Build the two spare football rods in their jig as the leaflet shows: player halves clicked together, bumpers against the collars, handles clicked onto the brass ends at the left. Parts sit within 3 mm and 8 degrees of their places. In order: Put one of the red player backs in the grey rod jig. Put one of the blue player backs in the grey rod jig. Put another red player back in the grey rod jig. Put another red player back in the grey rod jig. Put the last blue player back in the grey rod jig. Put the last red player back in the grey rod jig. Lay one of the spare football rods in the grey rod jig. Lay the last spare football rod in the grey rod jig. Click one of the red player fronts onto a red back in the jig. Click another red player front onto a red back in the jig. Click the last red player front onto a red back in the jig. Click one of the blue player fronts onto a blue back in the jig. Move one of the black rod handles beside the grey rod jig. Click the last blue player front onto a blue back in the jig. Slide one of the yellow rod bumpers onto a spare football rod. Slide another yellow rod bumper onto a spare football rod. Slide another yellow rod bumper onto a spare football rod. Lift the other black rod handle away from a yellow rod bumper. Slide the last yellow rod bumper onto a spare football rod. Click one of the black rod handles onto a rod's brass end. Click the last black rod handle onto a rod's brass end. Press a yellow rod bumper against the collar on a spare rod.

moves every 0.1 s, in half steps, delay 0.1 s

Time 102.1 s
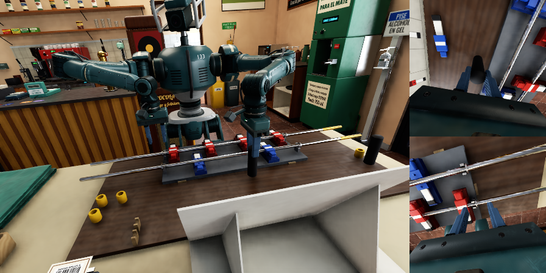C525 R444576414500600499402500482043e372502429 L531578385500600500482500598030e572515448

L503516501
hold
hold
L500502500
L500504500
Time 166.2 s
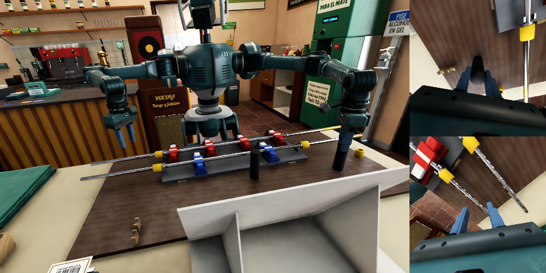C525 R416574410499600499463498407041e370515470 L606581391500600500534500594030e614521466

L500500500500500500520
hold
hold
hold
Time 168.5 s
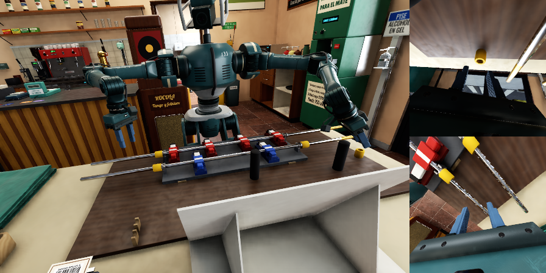C525 R416574410499600499463498407041e370515470 L637590408557582492514500599041e625523482

hold
hold
hold
L500482500
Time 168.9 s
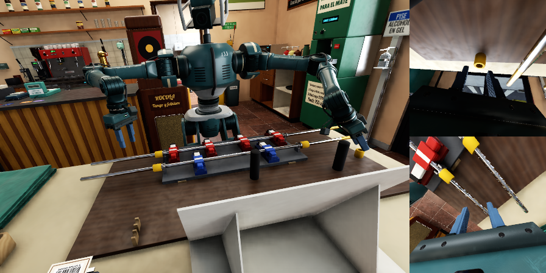C525 R416574410499600499463498407041e370515470 L637591408557582492514500599041e624523482

L500466500
L500464500
L500472500
L498484501
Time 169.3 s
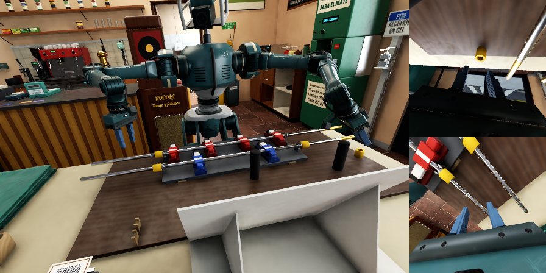C525 R416574410499600499463498407041e370515470 L637584408557582492514500599041e625521483

L498494501
L500498500
hold
hold
B500505500
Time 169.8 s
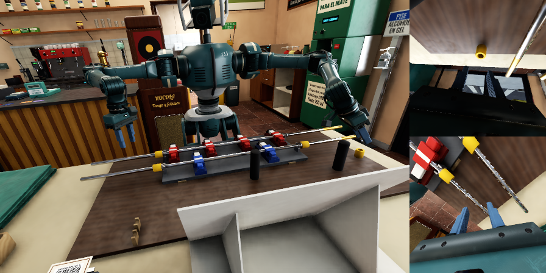C525 R416574410499600499463498407041e370515470 L637583409557582492514500599041e625521484

B500513500
B500521500
B500526500
B500526500
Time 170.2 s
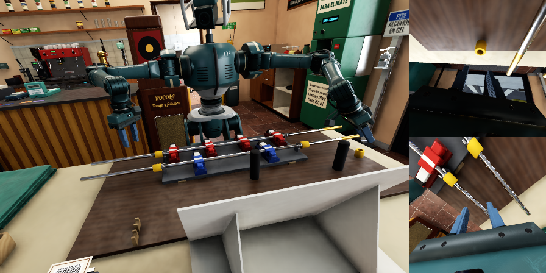C525 R422574411499600499463498407041e378515471 L643583410557582492514500599041e633521485

B500521500
B500514500
hold
hold
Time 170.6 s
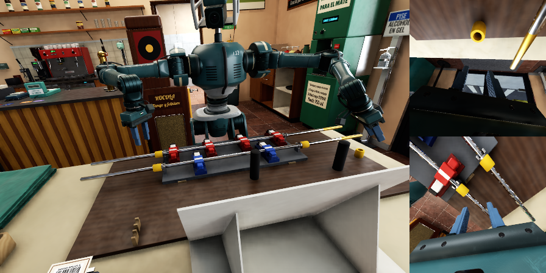C525 R430574412499600499463498407041e385515473 L652584411557582492514500599041e640521486

hold
hold
hold
hold
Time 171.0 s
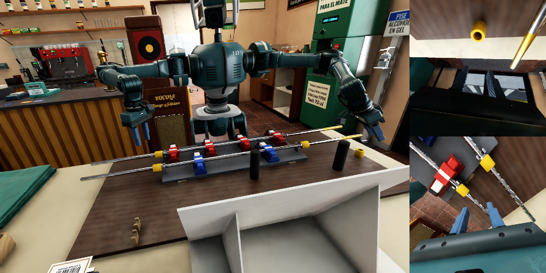C525 R430574412499600499463498407041e384515473 L651583411557582492514500599041e639521486

hold
L491508499499500503493
L480516497497498510500
L477518496490492529500
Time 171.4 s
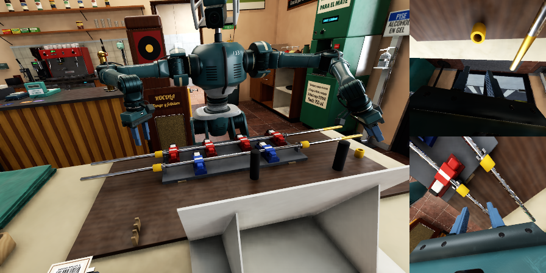C525 R430574412499600499463498407041e384515473 L649585411554584491514501599034e639521486

L479516495482486549500
L480514497478482562500
L477510496480480567500
L477508496484480570500
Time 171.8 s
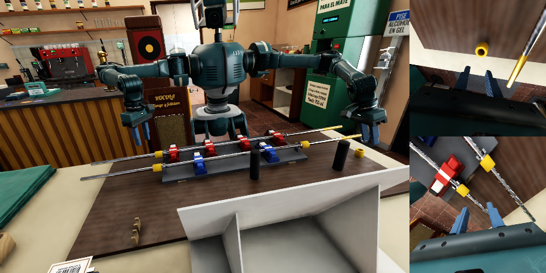C525 R430574412499600499463498407041e384515473 L644588410517597484497517598034e642523493

L477506496486480571500
L477504496488480571500
L477502496491480572500
L480502497495480572500
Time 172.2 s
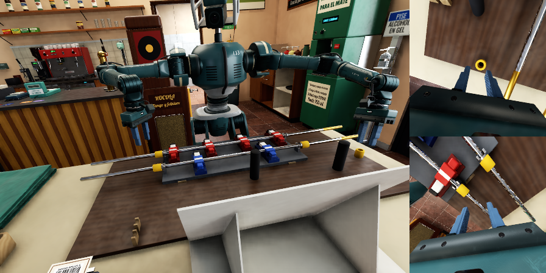C525 R430574412499600499463498407041e384515473 L639589409469591474472517594034e643527496

L480500497498484569500
L482502496499488560500
L489504498499490549500
L494514500502494527500
